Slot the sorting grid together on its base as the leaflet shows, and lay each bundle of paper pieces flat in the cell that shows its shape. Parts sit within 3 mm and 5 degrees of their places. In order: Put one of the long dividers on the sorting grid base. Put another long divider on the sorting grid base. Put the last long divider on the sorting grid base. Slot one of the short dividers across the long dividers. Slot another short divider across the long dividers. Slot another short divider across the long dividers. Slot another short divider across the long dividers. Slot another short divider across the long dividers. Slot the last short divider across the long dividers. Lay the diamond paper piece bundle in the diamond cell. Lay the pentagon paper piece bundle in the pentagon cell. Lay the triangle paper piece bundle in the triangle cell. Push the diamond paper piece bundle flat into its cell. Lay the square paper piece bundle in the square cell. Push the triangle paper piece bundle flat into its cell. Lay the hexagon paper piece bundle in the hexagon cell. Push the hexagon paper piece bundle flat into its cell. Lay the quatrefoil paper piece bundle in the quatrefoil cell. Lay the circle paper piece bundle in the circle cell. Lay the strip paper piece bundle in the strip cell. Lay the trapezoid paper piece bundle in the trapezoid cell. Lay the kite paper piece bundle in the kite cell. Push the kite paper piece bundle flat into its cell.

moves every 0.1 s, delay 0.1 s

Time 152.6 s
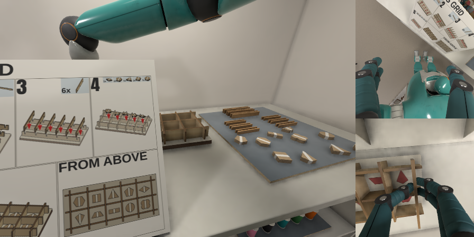C525 R437547334491600496402491482000t500492645i512508647m488509646e514472330 L431454239500600500569500572126t500575645i512426647m488426647e398432182 E454525

hold
hold
hold
R500501500
hold
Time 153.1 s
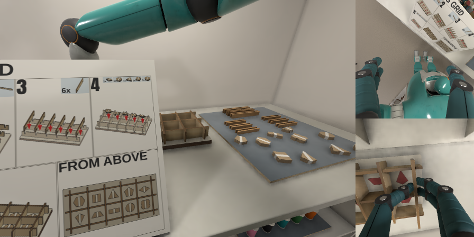C525 R437548334491600496402491482000t500492645i512508647m488509646e514472330 L431454239500600500569500572126t500575645i512426647m488426647e398432182 E454525

hold
hold
R500500499502501501500
R499501498503502501500
R499501499
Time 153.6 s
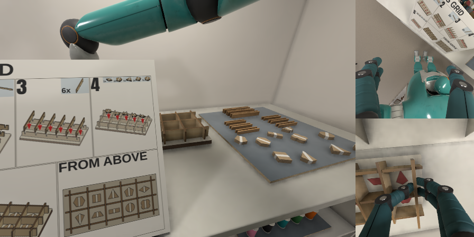C525 R437548334491600498402491482000t500492645i512508647m488509646e515472330 L431454239500600500569500572126t500575645i512426647m488426647e398432182 E454525

hold
R500501501
R500502500
R500502500
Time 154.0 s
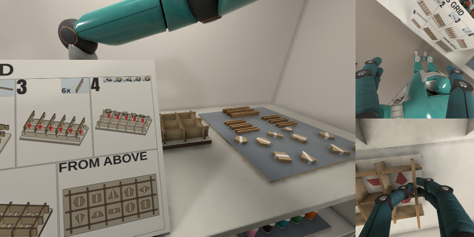C525 R436549334491600499402491483000t500492645i512508647m488509646e514472330 L431454239500600500569500572126t500575645i512426647m488426647e398432182 E454525

R500502500
R500502500
R500502500
R500503500
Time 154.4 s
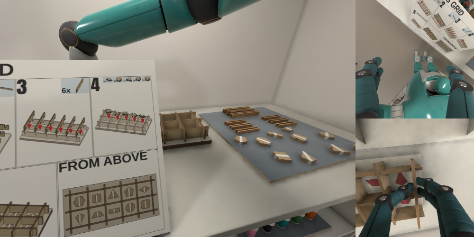C525 R436550334490600499402490483000t500492645i512508647m488509646e514473330 L431454239500600500569500572126t500575645i512426647m488426647e398432182 E454525

hold
R500502500
hold
hold
